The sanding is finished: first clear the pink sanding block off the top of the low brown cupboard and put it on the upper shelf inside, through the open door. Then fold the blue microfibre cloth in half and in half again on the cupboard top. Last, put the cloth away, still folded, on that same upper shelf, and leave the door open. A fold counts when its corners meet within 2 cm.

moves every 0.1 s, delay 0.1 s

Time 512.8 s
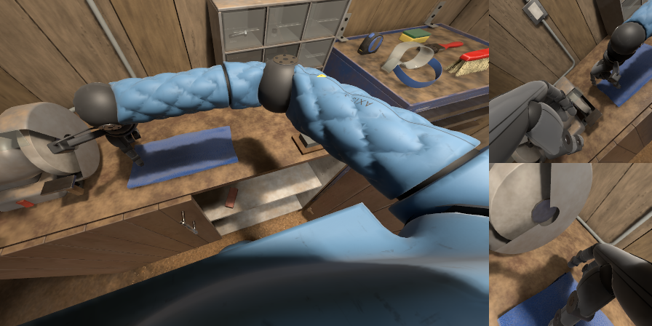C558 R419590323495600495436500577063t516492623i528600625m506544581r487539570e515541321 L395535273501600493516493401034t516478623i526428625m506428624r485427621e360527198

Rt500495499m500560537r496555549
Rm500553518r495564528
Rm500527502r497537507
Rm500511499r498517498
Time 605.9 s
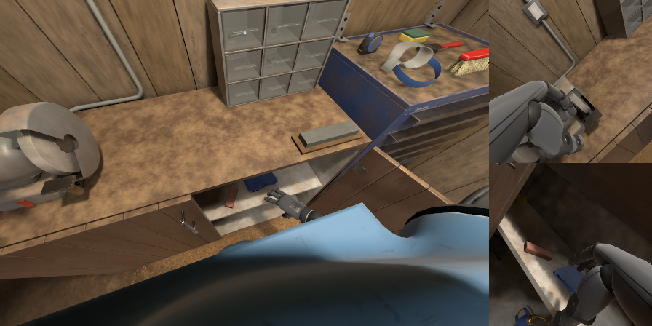C558 R533676310475592531430461560085t517497624i528598625m506599625r483599621e604598234 L395535273501600493516493401034t516478623i526428625m506428624r485427621e360527199

R497509522509489490500t500504500i500495500m500495500r500495500
R498510524509489490500t500504500i500496500m500495500r500496500
R497511525509489490500t500502500m500499500
R496511525509489491500t500505500i500495500m500497500
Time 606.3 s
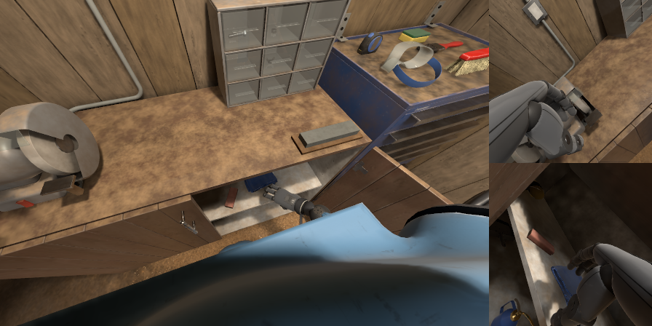C558 R532681321484590541416466542073t517501624i528591625m506592625r483592621e601602245 L395535273501600493516493401034t516478623i526428625m506428624r485427621e360527199

R496511526510490492500t500501500i500499500m500499500
R496511526510491493500t500505500i500497500m500498500
R496511526509492493500t500499500i500501500m500499500
R496510526509493493500i500501500
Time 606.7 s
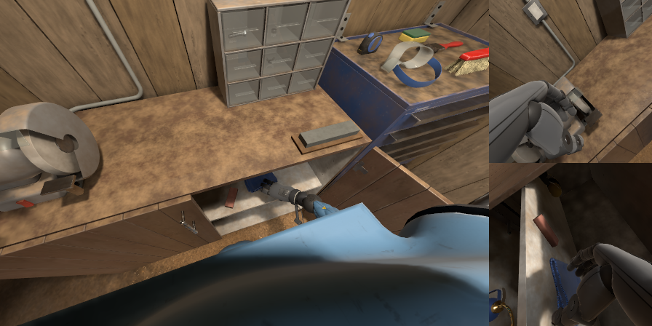C558 R530686334487585551407471524068t517505624i527589625m506590625r483591621e591608251 L395535273501600493516493401034t516478623i526428625m506428624r485427621e360527199

R496510524508494495500t500498500
R496510521506495496500
R497509516503497497500
R497507511501499498500i500499500r500499500
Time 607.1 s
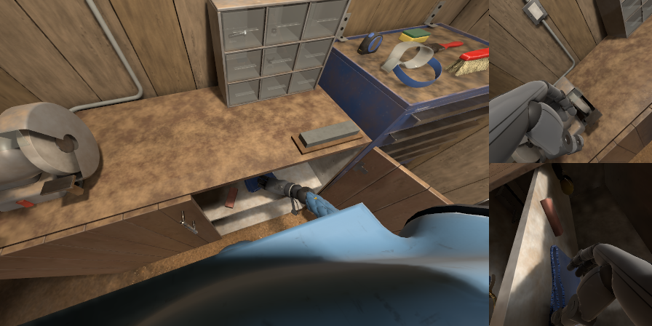C558 R528691343488581558404476515070t517503624i528590625m506590625r483591621e582611258 L395535273501600493516493401034t516478623i526428625m506428624r485427621e360527198

R497507508500500498500t500501500i500499500
R497507507500500497500i500499500
R499505505501500496500i500501500
R499504503501500496500i500501500
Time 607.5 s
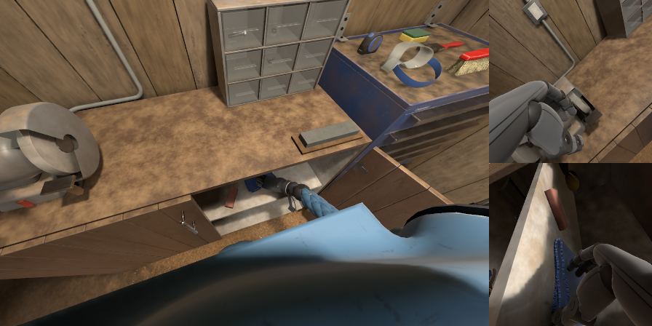C558 R527694347492581559403480514069t517504624i527589625m506590625r484590621e578612262 L395535273501600493516493401034t516478623i526428625m506428624r485427621e360527198

R499503501500500497500
R500501501500500498500
hold
Rt500499500
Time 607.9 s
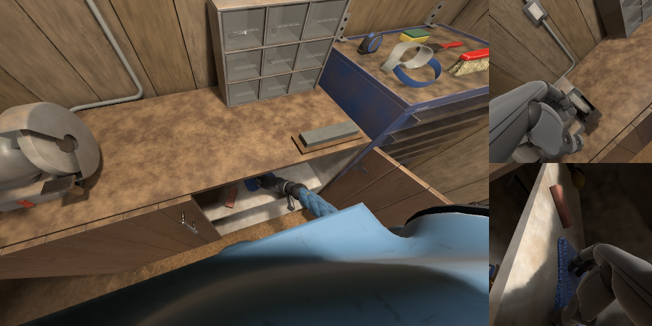C558 R527695347494581559402483514070t516504624i527590625m506590625r484590621e578612263 L395535273501600493516493401034t516478623i526428625m506428624r485427621e360527199

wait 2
R501501500500499500500t501499500
R501502500500498500500t501497500i500503500m500502500r500502500
R500502499500497500500t501496500
R500502498500496499500t501495500i500504500m500503500r500503500
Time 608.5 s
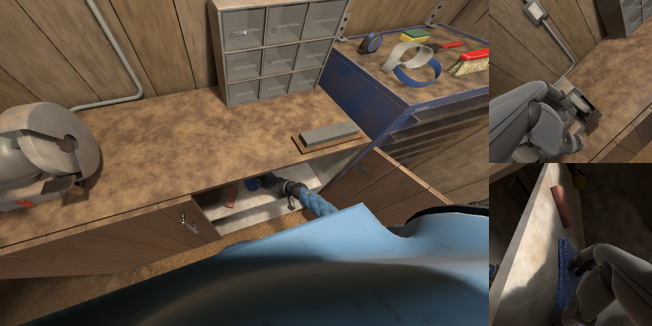C558 R526695348493580559402483511072t516502624i528591625m506591625r483592621e578612264 L395535273501600493516493401034t516478623i526428625m506428624r485427621e360527199

R499502497501495499500t501494500i501505500m500503500r500503500
R499501496501494499500t502494499i501506500
R499501496500495499500t502493499i501508499m500503500r500503500
R499501497500495499500t502494499i501507499m500504500r500504500
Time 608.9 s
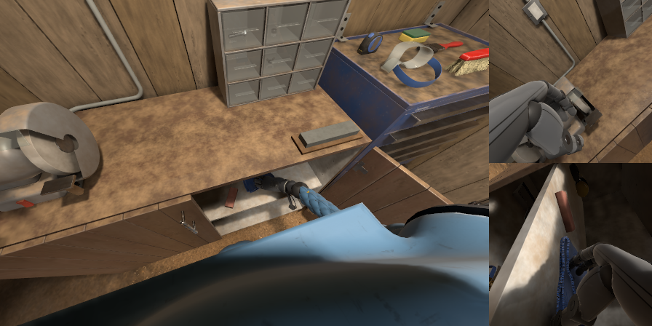C558 R526695347490580559401484504082t517497623i528596625m506594625r483595621e578612265 L395535273501600493516493401034t516478623i526428625m506428624r485427621e360527199

R498501496500495499500t502493499i501507499m500504500r500504500
R498501496500496499500
R499501497500497500500t501497500
Ri500501500
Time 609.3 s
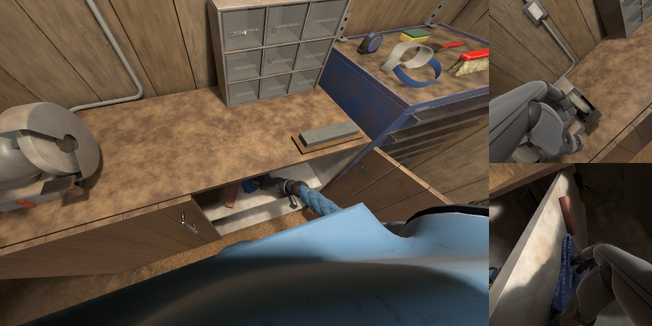C558 R525695346487580559401485498093t517491622i529602624m506598625r483598621e578611267 L395535273501600493516493401034t516478623i526428625m506428624r485427621e360527199

Rt501501501i500499501
Rt501502501i500498501
R501501498500500499500m500502500r500501500
R500500498500500497500t500502500
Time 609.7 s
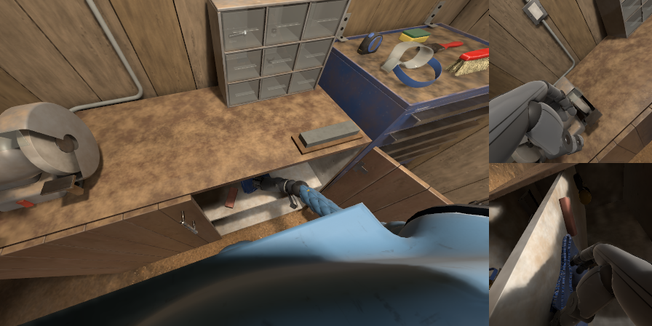C558 R525695346487580559401485498092t518492623i529602625m506599625r483598621e578611267 L395535273501600493516493401034t516478623i526428625m506428624r485427621e360527199

R499498498501501495500t500503500i500497500m500499500r500499500
R498497498501501494500t499503501i500498501m500499500r500495500
R497498498501501495500t499507502i500495501m500497500
R497499498500501497500t499512502i499493501m500496500r500496500
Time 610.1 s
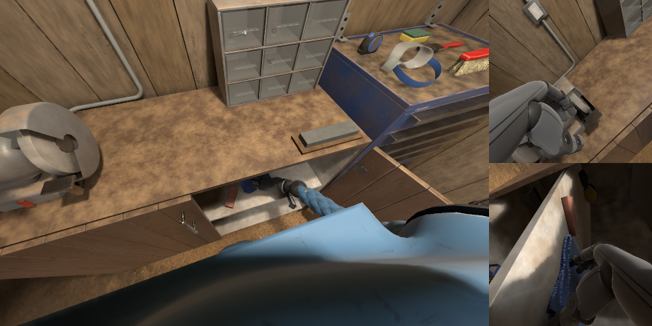C558 R524694346493580560400492499087t517495624i528599625m506598625r483595621e581610267 L395535273501600493516493401034t516478623i526428625m506428624r485427621e360527199

R497499498500501498500t500512502i500493501m500496500
R498500498500501499500m500497500
R499501499t500504500m500498500r500499500
R498501499500500501500
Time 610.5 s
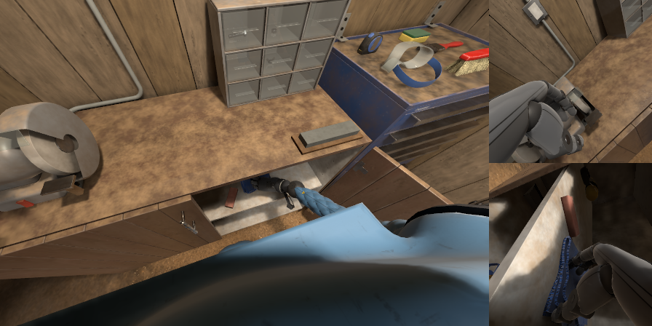C558 R522694346495580560400493500071t517507626i528594626m506594625r483593621e582610267 L395535273501600493516493401034t516478623i526428625m506428624r485427621e360527199

R498501499i500497500r500499500e493503497
R498501498500501501500t500501499m500499500r500499500
R498501498500502501500r500498500
R498501499499502502500t500502500i500498500m500498500
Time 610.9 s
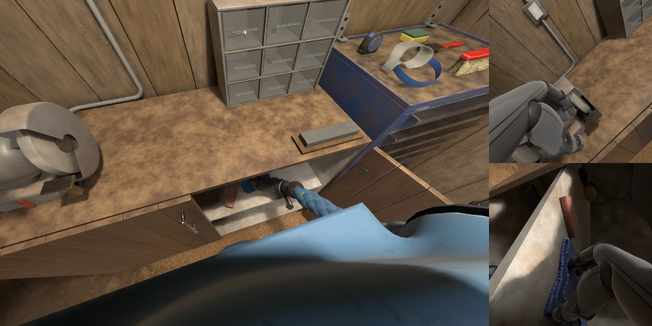C558 R521694345494579560400491501067t517508625i528591626m506593625r483592621e580611266 L395535273501600493516493401034t516478623i526428625m506428624r485427621e360527199

R498502499499501504500t500503500i500498500m500497500r500497500
R500503499499501506500i500497500m500497500r500497500
R501503499499501507500t500503499
R501502499499500505500t501503499m500498500r500498500
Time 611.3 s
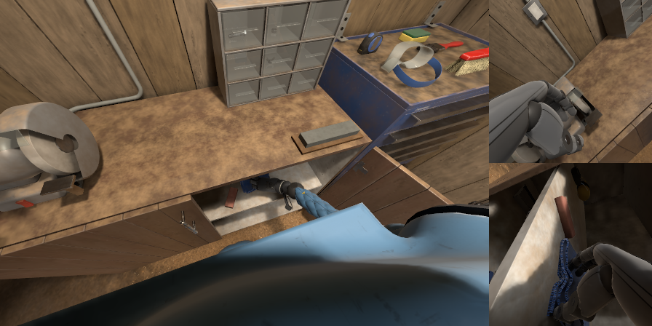C558 R521694346488580559402483503063t515510625i527589626m506590625r484589621e576612265 L395535273501600493516493401034t516478623i526428625m506428624r485427621e360527199

Ri500498500m500498500r500498500
Rt502505499i500496499m500496499r500496500
Rt502506500i500494499m500495500r500495500
Rt502507499i500493499m500494500r501494500
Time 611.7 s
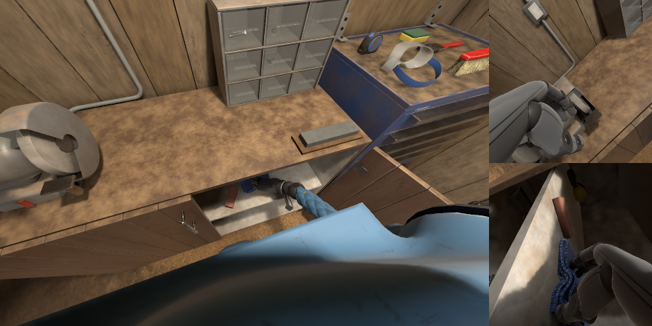C558 R520695346486580559402481503056t516514624i527586625m506586624r484585621e575612265 L395535273501600493516493401034t516478623i526428625m506428624r485427621e360527199

Rt502507499i499492499m500493500r501493500
Rm500494500r501493500
Rt501502500i500494500m500495500r501493500
Ri500495500m500496500r501494500
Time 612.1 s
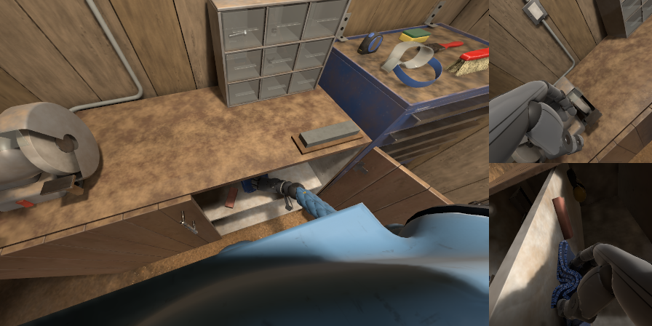C558 R520695346486580559402481503043t517520623i527581624m506579624r485577621e575612265 L395535273501600493516493401034t516478623i526428625m506428624r485427621e360527199

Rt500499500
Rm500498500r500497500
Rt500498500i500498500m500500501r500501500
R501501498500501501500t500497500i500498500m500501500r500503500
R500501498500499501500t500491501i500503500m500507500r499510500
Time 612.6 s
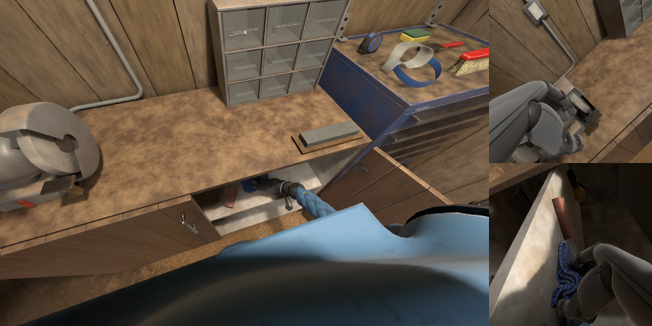C558 R520695346486580559402481503042t516519623i527580625m506577625r485573621e575613264 L395535273501600493516493401034t516478623i526428625m506428624r485427621e360527199

R499501497500496500500t500496501i500498500m500503500r500505500
R499501497500495499500t501491500i500505500m500506500r499507500
R499501497501495498500t501496500i500501500m500499500r500501500
R498501497501496498500t502490500i501508500m500505500r499506500
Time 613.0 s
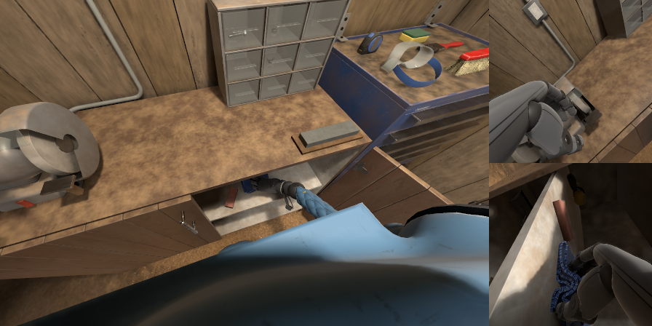C558 R519695345483579559402481498052t516513623i527581625m506582625r484581621e575612266 L395535273501600493516493401034t516478623i526428625m506428624r485427621e360527199

R498501497500496498500t502493500i500504500m500501500r500501500
R498501496500496499500t502489500i501509500m500506500r500505500
R499501496500496499500t502492500i500505500m500501500r500501500
R499502496500496499500t502489500i501510500m500506500r499506500
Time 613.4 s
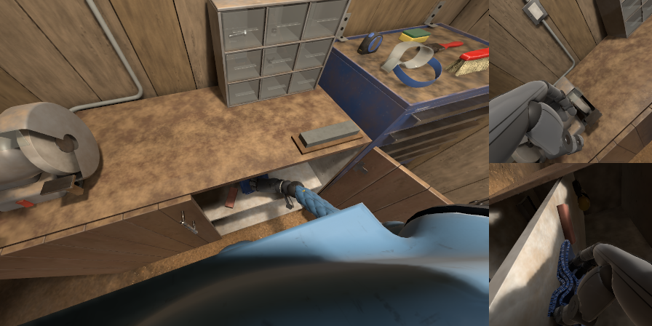C558 R518695344482579558402483492064t516506623i527587625m506585625r484585621e576612267 L395535273501600493516493401034t516478623i526428625m506428624r485427621e360527199

R499502497500496499500t503484499i501515499m500510500r499510500
R499501497t503483498i502517498m500511500r499511500
Rt504485497i501513498m500508500r499508500
R501501498500499500500
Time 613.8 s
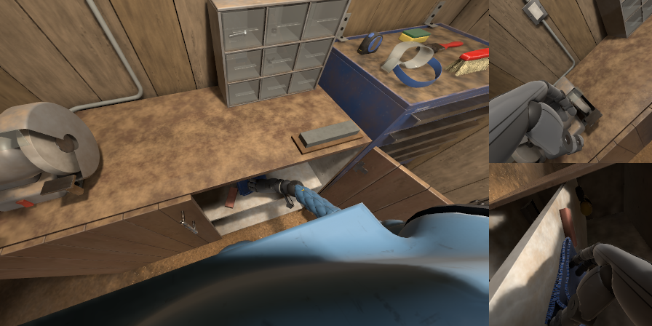C558 R517695344480579558402485488092t517490623i529602624m506596625r483596621e576612268 L395535273501600493516493401034t516478623i526428625m506428624r485427621e360527199

Rt500503501i500498501m500499500r500498500
R501500499500500500500t499512503i499491502m500497500r500495500
Rt499518504i499488503m500495500
Rt500518503i499488502r500497500
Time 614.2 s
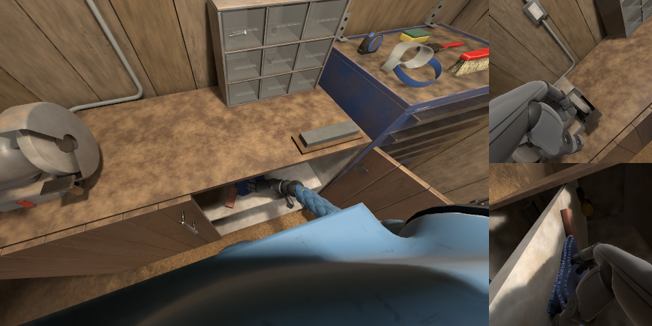C558 R517695343480579558402484487090t517492623i529602624m506595625r483594621e576612268 L395535273501600493516493401034t516478623i526428625m506428624r485427621e360527199

R503500500t500511502r500498500
R506500501t501504501i500495501r500498500
R509500503t500499500i500498500r500498500
R512500504t500496499i500499500
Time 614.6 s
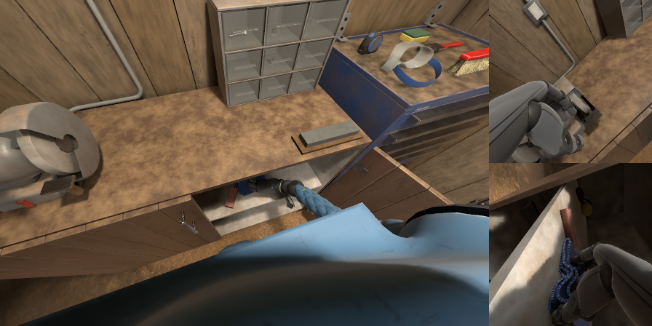C558 R518695344480579558402484487073t517505626i528596625m506593625r483591621e576612268 L395535273501600493516493401034t516478623i526428625m506428624r485427621e360527199

R513500504t500495499i500499500
R513500504t500495499m500501500
R513499505
R513499505t501497499i500498500
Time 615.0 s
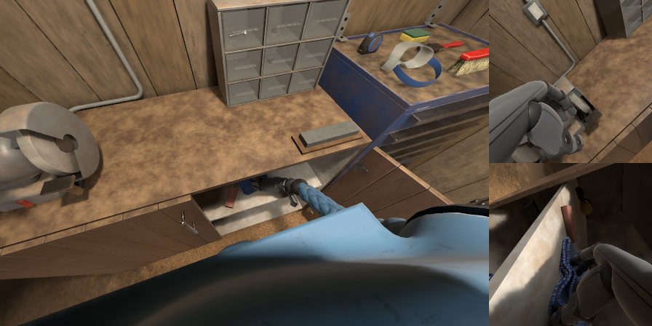C558 R523695346480579558402484487079t516500625i528598625m506593625r484591621e578611270 L395535273501600493516493401034t516478623i526428625m506428624r485427621e360527199

R513500505
R512499505t500503501i500496501m500499500
R511496504t500509501i499493501m500497500r500499500
R509491503t500511501i499492501m500496500
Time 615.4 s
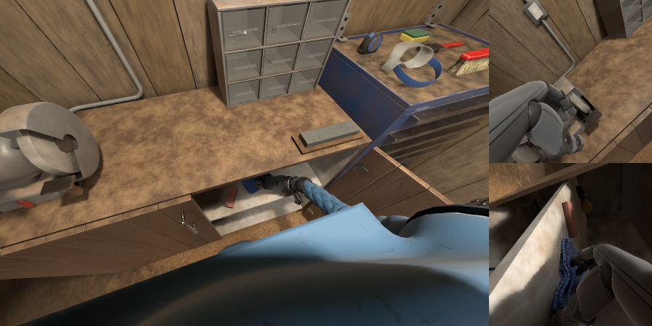C558 R528694348480579558402484487079t517500624i528597625m506593625r484590621e580610271 L395535273501600493516493401034t516478623i526428625m506428624r485427621e360527199

R507487501
R509487500496500500500t500506500i500495500m500497500r500498500
R514490501491500501500t500505500i500496500m500497500r500497500
R518494504487500502500i500496500m500497500r500496500
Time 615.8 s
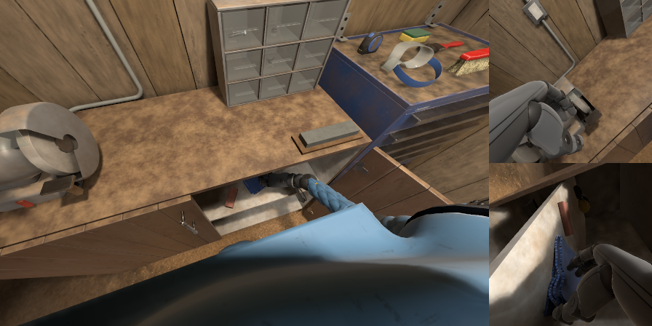C558 R532690349480582554402484488062t517510625i527589625m506589625r484589621e587607272 L395535273501600493516493401034t516478623i526428625m506428624r485427621e360527199

R520497504485500502500t500491499i500503500m500499500r500499500
R514498503489499502500t500495498i500499499m500495499r500495500
R506498501495499501500t500502499i499493499m500495500
Rt500507499m500495500r500495500
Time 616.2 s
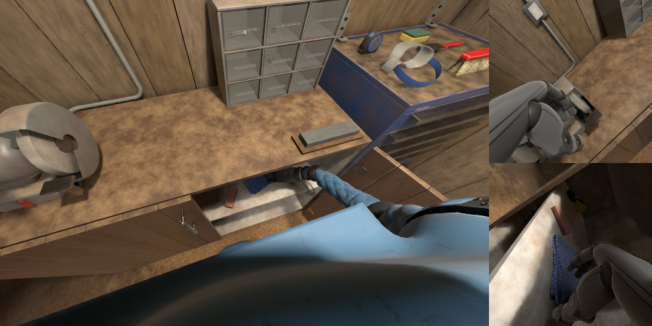C558 R539689350477589539403479491063t517507624i527587625m506585624r484585621e588605278 L395535273501600493516493401034t516478623i526428625m506428624r485427621e360527198

R500499499t500504500i500496500m500496500r500497500
Rt500500499m500499500r500498500
R500498500t500501500i500499500m500499500
Rt500502500i500498500 L501498499
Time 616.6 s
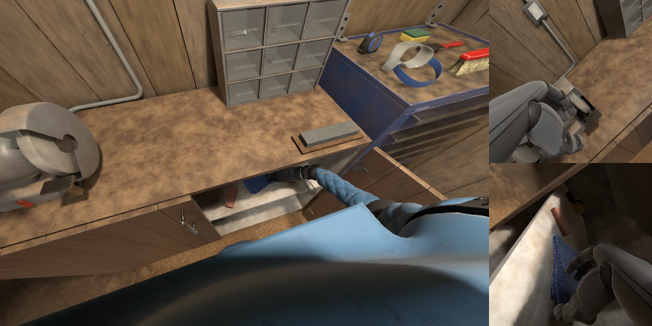C558 R539689350477590538403479491053t517512623i527581625m506581625r484581621e589605279 L395535273501600493516493401034t516478623i526428625m506428624r485427621e360527198

Rt500507500i500495500m500498500e506504499 Le499504506
R501498499t500501500i500499500m500499500e511508497 L501498499e498507509
Re514510497 Le498509512
Ri500502500e514511498 L501497499e497510514
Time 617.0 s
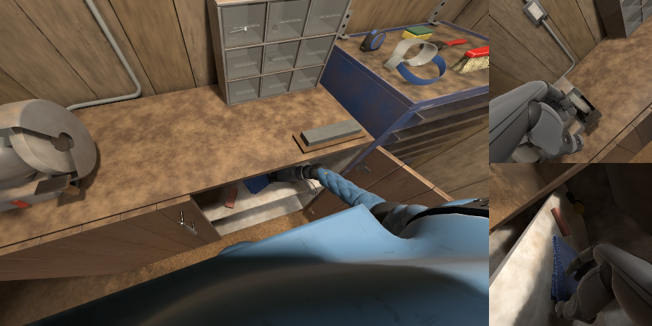C558 R539685348478590538403479491048t517515623i526579625m506580625r484581621e593603276 L396531271501600493516493401034t516478623i526428625m506428624r485427621e360526200

Re515512498 Le497512516
Re515511499 Le497512517
Re514511500 Le498511516
Re512510501 L501499499e498510515
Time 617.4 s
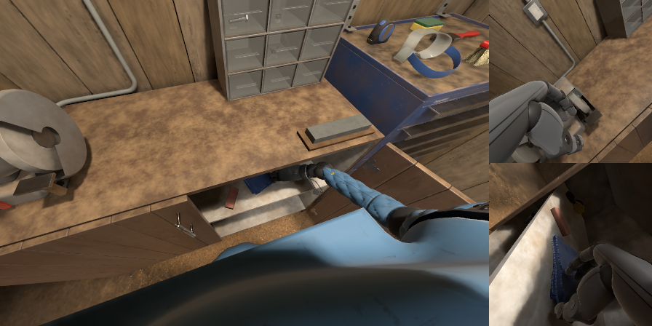C558 R540676345478590538403480491049t517514623i527580625m506580625r484581621e601600271 L397522268501600494516493401034t516478623i526428625m506428624r485427621e360523203

R500499500e510508502 Le498509513
Re507506502 Le499506511
R500500499 L500499499
hold
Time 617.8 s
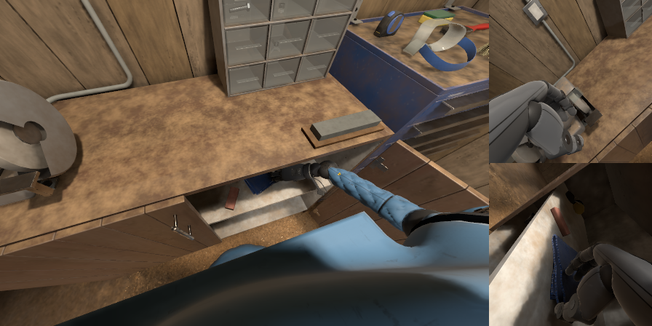C558 R541672342478590538403479491049t517514623i527580625m506580625r484581621e606597269 L397517265501600493516493401034t516478623i526428625m506428624r485427621e360520205

hold
hold
hold
hold
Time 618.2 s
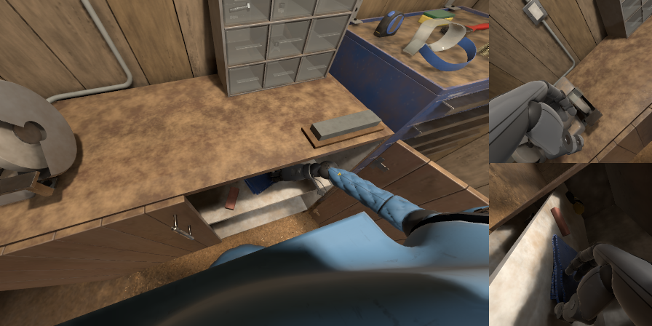C558 R541672342477590538403479491049t517514623i527580625m506580625r484581621e605597269 L397518266501600493516493401034t516478623i526428625m506428624r485427621e360521205

R501499502499500500500t500502500i500498500m500498500r500498500
R501499504i500499500m500499500r500495500
R501500508498500500500t500506500i500497500m500498500 L501499499
R501502511496500500500t500504500i500496500m500497500
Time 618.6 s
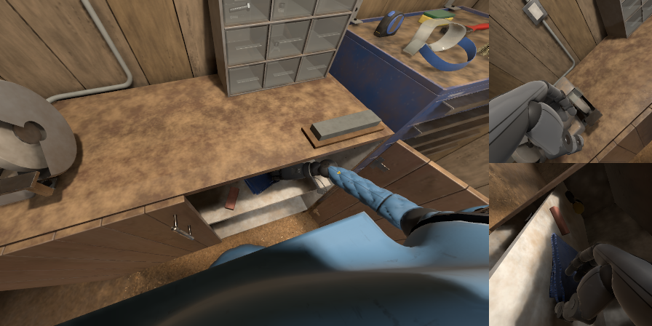C558 R541672345478590537403479491046t517516623i526579625m506578625r485577621e604598272 L397518266501600493516493401034t516478623i526428625m506428624r485427621e360521205

R501501514495501500500t500504500i500497500m500498500
R501502514495501500500t500501500i500498500m500498500r500499500
R500503510497500500500t500502500i500498500
R500505505t500499500i500499500m500499500
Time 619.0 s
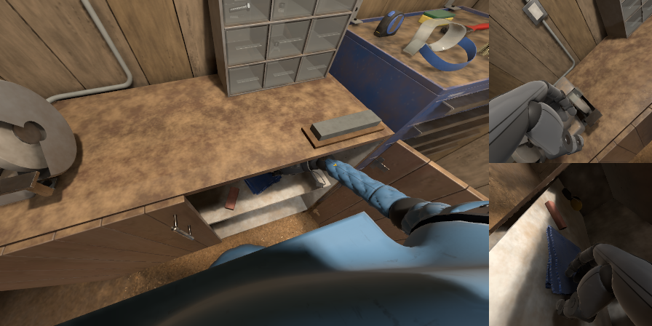C558 R542674350478593531403479493040t517519624i526575625m506576624r485575621e600598278 L397518266501600493516493401034t516478623i526428625m506428624r485427621e360521205

R500506502499500500500
R500505501
R500503500
R500502500
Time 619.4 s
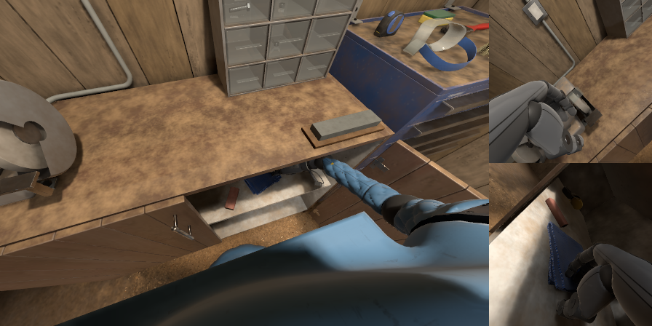C558 R542676351477593530403478494040t517518624i526575625m506575624r485575621e598599280 L397518266501600493516493401034t516478623i526428625m506428624r485427621e360521205

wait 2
Ri500501500
R501499500
Rt500502500i500498500m500497500r500497500
R499500500501500502500t500503500m500499500r501494500
R498501500501499504500t500507499i500496499m500498499
